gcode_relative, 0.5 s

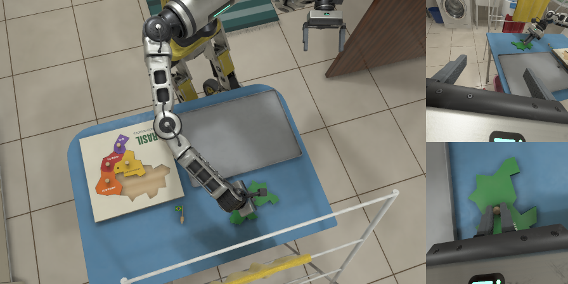R 606 -289 27, 15 47 -87, 95 -30 0, 14. L 414 207 257, 68 -64 -36, -70 -71 -5, 110. Base. Camera 652 -581 1219, -23 26 -94, 67 74 4

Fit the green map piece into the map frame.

T1 G91 G1 X-9.8 Y-8.4 Z52.9 A-0.1 B0.0 C-6.4 S0.0
